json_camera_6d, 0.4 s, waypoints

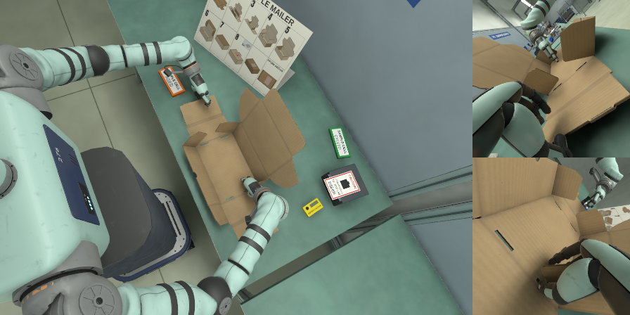R 44 114 988, -5 26 96, -45 -87 21, 12, tips 14 34 103, 16 79 107, 3 38 105. L -126 -211 1058, 7 54 84, -64 -62 45, 21, tips 14 -15 91, 14 -61 91, 5 -37 62. Base. Camera 971, 12 -33 -94
{"right": {"position": [0.044, 0.114, 0.988], "rotation": [-0.891, 0.423, -0.163, -0.450, -0.868, 0.212], "gripper": 0.012, "thumb": [0.014, 0.034, 0.103], "index": [0.016, 0.079, 0.107], "middle": [0.003, 0.038, 0.105]}, "left": {"position": [-0.126, -0.211, 1.058], "rotation": [-0.766, 0.568, -0.301, -0.639, -0.624, 0.449], "gripper": 0.021, "thumb": [0.014, -0.015, 0.091], "index": [0.014, -0.061, 0.091], "middle": [0.005, -0.037, 0.062]}, "base": [0.000, 0.000, 0.000]}

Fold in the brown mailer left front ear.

{"right": {"position": [0.042, 0.119, 1.000], "rotation": [-0.891, 0.423, -0.168, -0.453, -0.859, 0.240], "gripper": 0.000, "thumb": [0.014, 0.039, 0.102], "index": [0.017, 0.077, 0.107], "middle": [0.004, 0.036, 0.103]}, "left": {"position": [-0.112, -0.197, 1.028], "rotation": [-0.733, 0.605, -0.312, -0.657, -0.509, 0.556], "gripper": 0.003, "thumb": [0.016, -0.023, 0.089], "index": [0.014, -0.061, 0.091], "middle": [0.005, -0.036, 0.062]}, "base": [0.000, 0.000, 0.000]}
